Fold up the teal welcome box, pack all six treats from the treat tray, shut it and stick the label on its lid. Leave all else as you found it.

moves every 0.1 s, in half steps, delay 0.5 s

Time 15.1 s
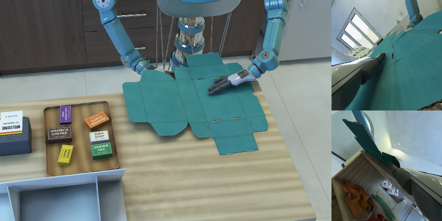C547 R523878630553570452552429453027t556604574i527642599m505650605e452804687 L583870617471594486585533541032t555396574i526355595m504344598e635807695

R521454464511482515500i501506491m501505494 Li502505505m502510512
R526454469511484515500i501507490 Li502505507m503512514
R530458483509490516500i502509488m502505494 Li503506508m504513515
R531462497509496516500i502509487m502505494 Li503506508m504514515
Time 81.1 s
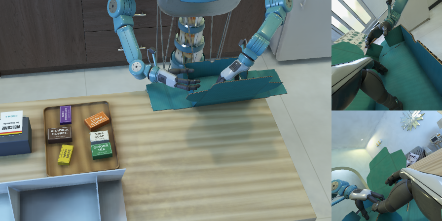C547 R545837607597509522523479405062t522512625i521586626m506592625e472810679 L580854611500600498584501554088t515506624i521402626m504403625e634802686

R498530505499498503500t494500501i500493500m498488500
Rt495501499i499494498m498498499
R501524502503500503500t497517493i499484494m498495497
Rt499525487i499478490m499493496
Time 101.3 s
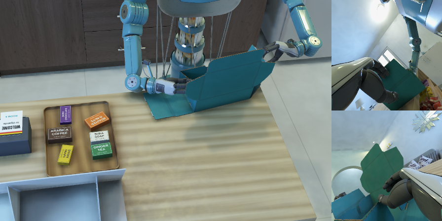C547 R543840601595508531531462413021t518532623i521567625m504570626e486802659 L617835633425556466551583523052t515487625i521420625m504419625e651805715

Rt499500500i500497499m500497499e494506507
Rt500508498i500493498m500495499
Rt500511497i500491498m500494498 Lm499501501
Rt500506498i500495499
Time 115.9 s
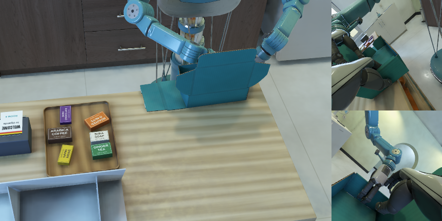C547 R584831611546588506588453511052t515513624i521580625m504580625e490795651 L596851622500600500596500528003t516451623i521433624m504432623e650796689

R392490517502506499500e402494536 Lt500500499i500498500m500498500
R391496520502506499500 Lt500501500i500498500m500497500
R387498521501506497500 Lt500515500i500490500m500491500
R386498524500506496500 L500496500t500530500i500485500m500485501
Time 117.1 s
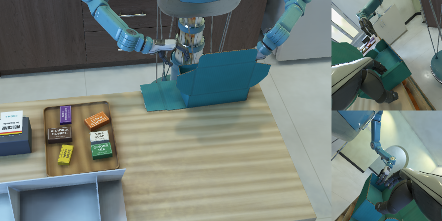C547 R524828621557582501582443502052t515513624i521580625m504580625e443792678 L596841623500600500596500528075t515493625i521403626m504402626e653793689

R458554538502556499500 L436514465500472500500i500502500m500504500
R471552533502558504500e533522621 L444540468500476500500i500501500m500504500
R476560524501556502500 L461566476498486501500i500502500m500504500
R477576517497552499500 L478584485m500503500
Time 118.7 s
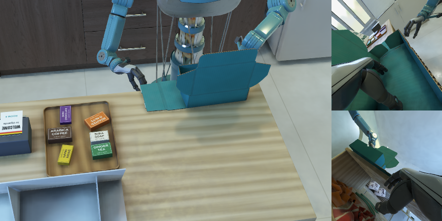C547 R493878632553557437537418457052t515513624i521580625m504580625e472814708 L575851611500600500584500554089t515505625i521402626m504401626e635799681

R520496445
R504478463
R489458481 Lm499497501
R483446492500498500500 Lt500498500m499496501
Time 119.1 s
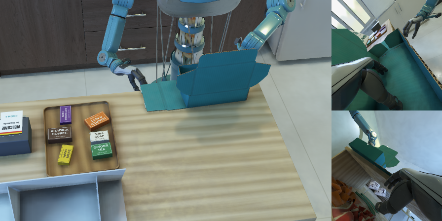C547 R497877624553557437538418457052t515513624i521580625m504580625e474815704 L574854610499600499584501554088t515506624i521402626m505403625e634799681

R487442495500494500500
R492442497500488500500e463488529 Lt500498500m499495501
R497444497500486500500e458486518
R502444495499482498500
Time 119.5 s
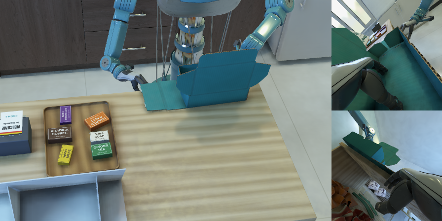C547 R497871618553558438538418457052t515513624i521580625m504580625e474815702 L574854610499600499584501554088t515506624i521402626m505404625e633799681

R508442492499478498500 Lt500497500m498494501
R515444489500474500500 Lt500497501
R520448485500470500500
R525450482500468500500i500501500 Lt500497501m498494501
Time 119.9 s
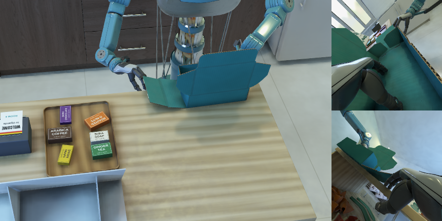C547 R495861618557558442541419459052t515513624i521580625m504580625e467813709 L574854610499600499584501554089t515506624i521402626m505403625e633799681

R528452479499468498500 Lm498493502
R528458479500466500500 Lm498493501
R526462480500466500500i500502500 Lt500497501
R533464481501466502500 Lm498492501
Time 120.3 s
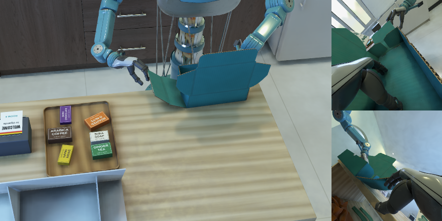C547 R499848616568558455549418469051t515513624i521579625m504580625e459810706 L574854610499600499584501554088t515505624i521402626m504403625e634799681

R539468480501466502500e498482431
R541472480502464504500i500502500
R541474480502466504500 Li500499500m499496500
R546478480502466504500i500502500 Lt500493501i500503501m500502500
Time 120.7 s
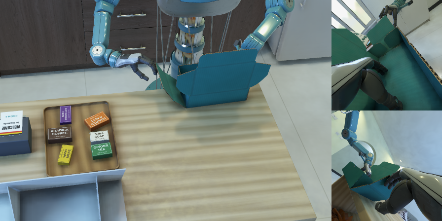C547 R505839613577557473555418482052t515513624i521579625m504580625e456807694 L574854610499600499584502554088t515505625i521402626m504402625e634799681

R551484482501466506500 Lt500486502i500508502m500505500
R556488482501466506500i500502500 Lt500480502i499511501m500506500
R557492486501468506500 Lt500482502
R557500490501474506500 Li500506500
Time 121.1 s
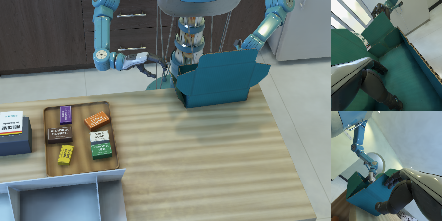C547 R513833611580559491559419494052t515513624i521580625m504580625e457803679 L574854610499600498584502554089t515505625i521401626m504401626e634799682

R552508495499482507500 Lt500488501i500504500m500503500
R533510496 Lt500492500i500501500m500501500
Lt500496500i500500499m500500501
R504502498500500500500 Lt500498500i500499500m500499501
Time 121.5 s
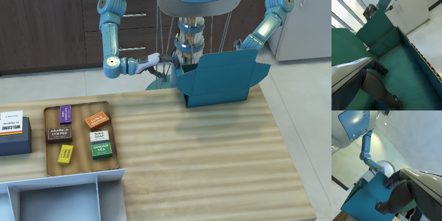C547 R524830608578562510562422509052t515513624i521581625m504580625e466799663 L574854610499600499584501554082t515502625i521407627m504404625e633799681

Lt500499501i500498500
R501502497 Lt500500501
Lt500501500i500498500m500498501
Lm500497500
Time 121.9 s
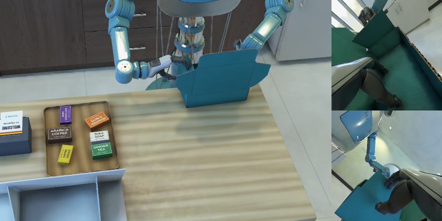C547 R531832608575564516563424514052t515513624i521581625m504580625e471798658 L574854610500600499584500554081t515501625i521406626m504404625e633799681

R506506499i500500501
R522518499
R538528501500500504500i500499500 Lt500502500i500499500
R535526500497500514500
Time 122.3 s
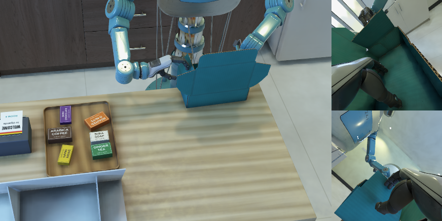C547 R531831608575564517563423515052t515513624i521581625m504580625e472798658 L574854609500600499584501554082t515502626i521404626m504405625e633799681

R523520498494502527500
R513514501493502534500 Lt500502499
R512512501493500534500e471494508 Lt500501499
R510514502493500534500m500499501 Lt500500499i500501500
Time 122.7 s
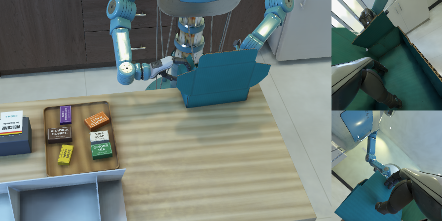C547 R535834608574565517563424515053t515513624i522582626m504580625e474798658 L574854609500600499584500554083t515502625i521403626m504405625e633799681

R507518501493500534500
R507520501493500534500 Lt500501500
R510522502493500534500
R510522502491500534500
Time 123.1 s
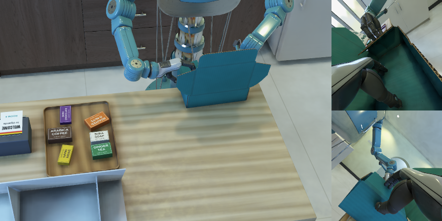C547 R538838608557581512579442518052t515513624i521580626m504581625e471798659 L574854609500600499584500554083t515502625i521402626m504405624e633799681

R510522502491500534500 Li500499500
R510524502493500534500
R509524500494500531500 Lt500502500
R504516500497500519500
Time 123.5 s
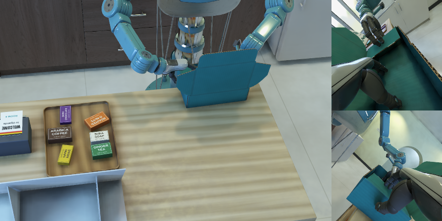C547 R538842609538592508590461520052t515513624i521580626m504581625e468797659 L574854609500600499584500554083t515502625i521403626m504405624e633799681

R502506499499500507500
hold
hold
R494508496497500514500t500503501
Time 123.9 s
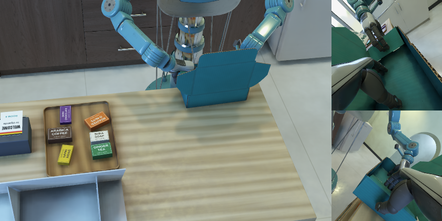C547 R539847609513599502597487522052t515513624i521581626m504581626e469795656 L574854609500600499584500554083t515502625i521402626m504405624e633799681

R484516494495500524500t500505501
R479518492495500519500t500505500
R477518493t500505500
R478514494t500504500
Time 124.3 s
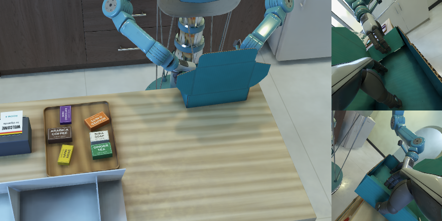C547 R539847609512599502597488522052t515513624i521581626m504581626e469795656 L574854609500600499584500554083t515502625i521402626m504405624e633799681

R481510495t500504500
R484506494t500504500
R489504494t499504500
Rt499504500i500499500
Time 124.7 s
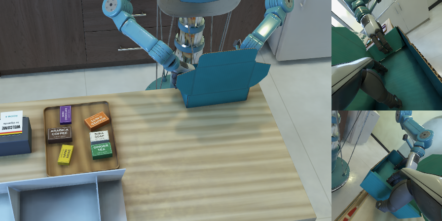C547 R535850608500600500598500522047t516519625i521581625m504581626e469794655 L574854609500600499584500554083t515502625i521402626m504405624e633799681

Rt500504500i499500500m500499500
Rt500504500i499500500
Rt500504500i500500499m500499499
Rt500504500i501500500
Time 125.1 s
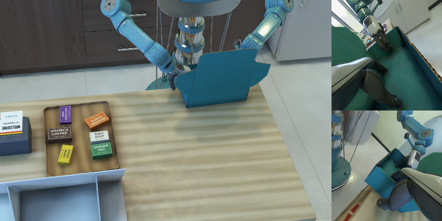C547 R532851608500600500598500522043t515524625i521582626m504582626e468794655 L574854609500600499584500554083t515502625i521402626m504405624e633799681

Rt500504499m500499499
Rt500503500m500499500
Rt500503500m500499500 Lt500498500i500503500m500501501
Ri499500500m500499500 Lt500485501i500511501m500505501
Rt500503500m500499500 Lt501469499i499521501m500510501
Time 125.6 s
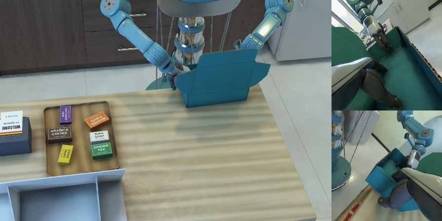C547 R532851608500600500598500522039t515530625i521584625m504584625e468794655 L574854609500600499584500554083t515502625i521402626m504405624e633799681

Rt500503500 Lt502453494i499529499m500516500
Rt500503500 Li499527498m500514499
Rt500503500 Lt503462489i500524495m500513498
Rt500503500m500499500 Lt499515502i501503499m500506501
Rt499503500m500499500 L510504509t498530505i501494499m500498501
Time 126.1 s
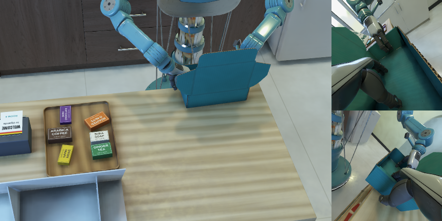C547 R532851608500600500598500522035t515534625i521585625m504584625e468794655 L574854610500600499584500554068t515495626i521411627m504411625e633799681

Rt499503500m500499500 L510480509i501490500m500495501
R499500498t500503500 L503448503501500497500t499516501i501493500m500495500
Rt500501500 L500420500499502503500i500498500m500498500e526478489
Rt501512495i500491500m500495499 L499412503498502505500t500502500e527476488
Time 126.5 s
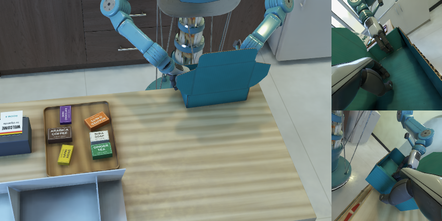C547 R531851608500600500598500522033t516537625i521585625m504585625e468794655 L573854609498600499584502554016t517458619i520428625m504425624e633799681

Rt503527487i500481498m500489498 L502414504498504505500i500501500
Rt506538477i500472495m500484497 L499420503495506513500
Rt505531481m500488498 L495430502488510523500
Rt504530482i499474494m500488498 L485456500484516533500
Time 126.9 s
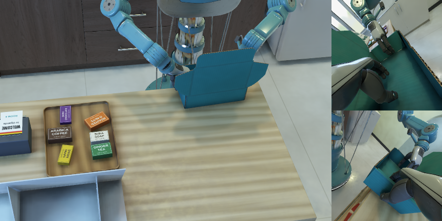C547 R531851607500600500598500522031t515539625i521585625m504585625e467793655 L575845610499600499584501554053t515487624i521419625m504419625e637797680

Rt503523487i499479494m500490498 L472482495482520539500
Ri499478494 L454508485483516536500
Rt503524487i499477493m500489497 L439524475485510526500
Ri499476493 L431534467491508519500
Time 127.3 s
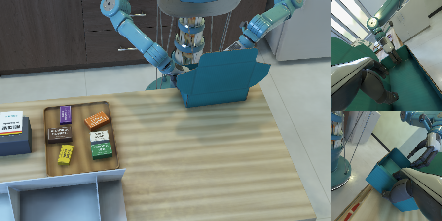C547 R531851607500600500598500522004t517555618i521573625m504574624e467793655 L573826611486599493586515548053t515487624i521419625m504419625e642794680

L427536464493506514500
L427540469493504510500
L429544477496502506500
L451532487
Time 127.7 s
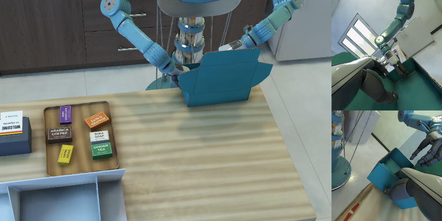C547 R532851607500600500598500522003t516555620i520573625m504574624e468793655 L562828607463592485585540536053t515487624i521419625m504419625e637798682

L478514494
Ri500475492m501488496
hold
hold
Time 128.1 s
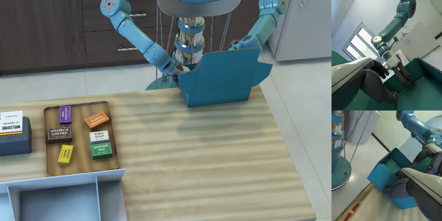C547 R531851607500600500598500522003t516555621i520573625m504574624e468793655 L548835601457589484583546532053t515487624i521419625m504419625e622799677

Rt502521488i500479494m500489496 L505508498
Rt501514493i500484496m500491497 L510516493
Rt500509496i500487497m500493498 L508518492
Rt500506498i500489498m501495498 L502516495
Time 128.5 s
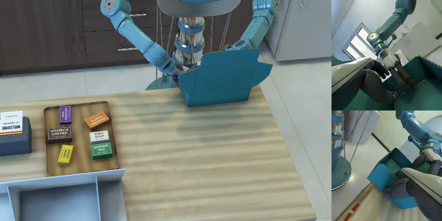C547 R532851607500600500598500522003t516555621i520573625m504574624e468793655 L546837600457589484583546532053t515487624i521419625m504419625e619799676

Rt500504498i500490497 L501518497i500501501
Rt500504498i500492498m501497499 L501520497m499503500
Rt500506497m500497499 L502520499501500497500
Ri500495499 Li499503500m499505500
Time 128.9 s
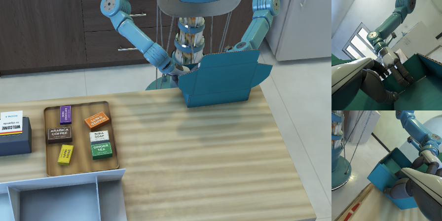C547 R532851607500600500598500522004t515554621i520573625m504574624e468793655 L547839599456588484583547532054t515487624i521419625m504418625e618798676

Rt501507498m500498500 L503518501m499506500
Rt501506498i500496499 Li499504500m500507500
Li499505500m500508500
Rt501508497i500494499m500496499
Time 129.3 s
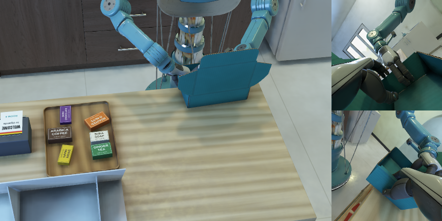C547 R531852608500600500598500522006t515551622i520571624m505572624e468793655 L546840599455588483582548531056t515487624i522417626m504416625e617798675

Lm500508499
Rt501507498 Li500505500m500508499
Lm500509499
R501498497
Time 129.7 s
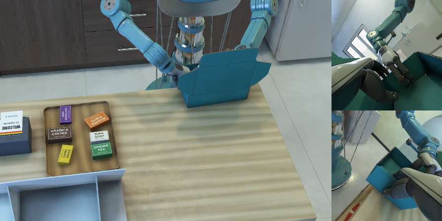C547 R531852608500600500598500522006t515551623i521571624m505573624e468793655 L546840599455588483582548531055t515487624i521418626m504417626e616798676

Lm500509499
Li499505500m500509499
Lm500510499
hold
Lm500510498
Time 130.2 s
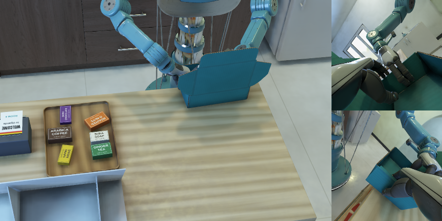C547 R532851608500600500598500522006t515551623i521571625m505572624e468793655 L546840599455587483582548531054t515487624i521419625m504418626e616798676

Rt502518492i500488497m500493498 L507510501t500495500i500501500m500503499
Rt504531483i500479494m500489496 L508498503t500489500m500501500
Rt505534479i499476492m500487495 L507482501t500494499i500505499m500503499
Ri499476492 L503464501
L515458515502502495500t500497499i500507499m500505499
Rm500486495 L546464539504504485500t500496500i500505500m500504500
Rt505532480 L567470554506506480500t500501501i500500501m500501501
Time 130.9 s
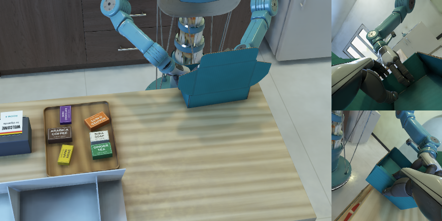C547 R532851607500600500598500522004t515552623i521570625m505572624e468793655 L547839599456588483582547531047t515481624i521420625m504418626e617799676

L574472555507506477500t500499501i500503501m500504501
L577476551509506476500m500505500
L581478545509506476500m500505500
L586484541508506474500t501489498i500507499m500504499
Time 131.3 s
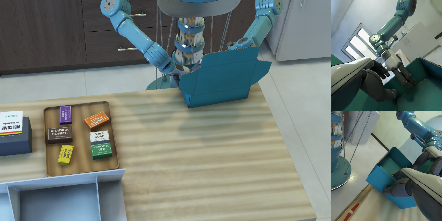C547 R532851607500600500598500522003t515553623i521570625m504572624e468793655 L551832603461591485585542531037t515478623i521427624m504423625e625798677

L588488536510506474500t502475493i500516496m501508498e562468508
L588500531511508475500t500502500i500499500m500501500e556468508
L586512528509508476500t499510502
L572536521506506480500
